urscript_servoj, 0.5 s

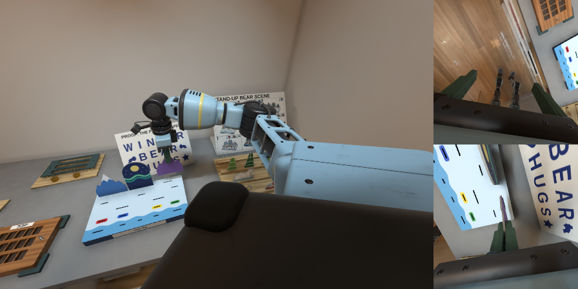R joints 99 64 -74 91 86 -96 -19, 503 -433 140, 0 0 -100, 70 -72 0, 2. L joints 120 24 -69 87 -82 115 -114, 494 125 330, 0 0 -100, 0 -100 0, 110. Torso joints 461. Base. Head -63 34. Camera 119 -79 536, 37 -74 -56, -89 -45 0
servoj([1.7301, 1.1214, -1.2914, 1.5838, 1.4940, -1.6805, -0.3234]) # right
rq_move(250) # right
servoj([2.0901, 0.4269, -1.2098, 1.5106, -1.4241, 2.0078, -1.9959]) # left
rq_move(0) # left
set_torso([0.461])
set_base([0.000, 0.000, 0.0000])
set_head([-1.1072, 0.5942])

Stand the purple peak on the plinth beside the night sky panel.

servoj([1.6957, 1.0784, -1.3057, 1.5606, 1.4683, -1.6343, -0.3089]) # right
rq_move(255) # right
set_base([0.000, 0.000, -0.0001])
